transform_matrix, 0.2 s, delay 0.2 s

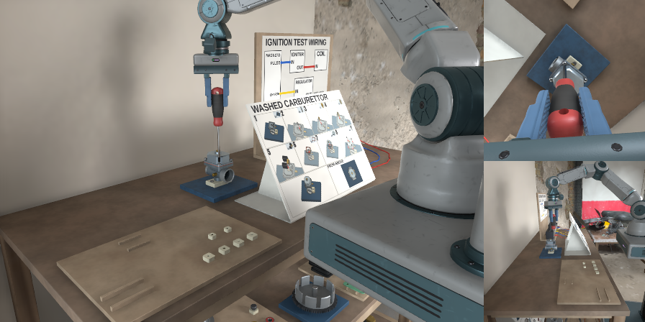R 615 91 260, 1 -1 -100, 60 80 0, 31. Base. Camera -223 633 407, 77 -57 -30, -60 -80 0
matrix: -0.799 0.601 0.009 0.615 0.601 0.799 -0.012 0.091 -0.015 -0.004 -1.000 0.260; gripper: 0.031
base: 0.000 0.000 0.000

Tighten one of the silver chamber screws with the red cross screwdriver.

matrix: -0.833 0.554 0.007 0.614 0.554 0.833 -0.010 0.090 -0.011 -0.005 -1.000 0.251; gripper: 0.022
base: 0.000 0.000 0.001
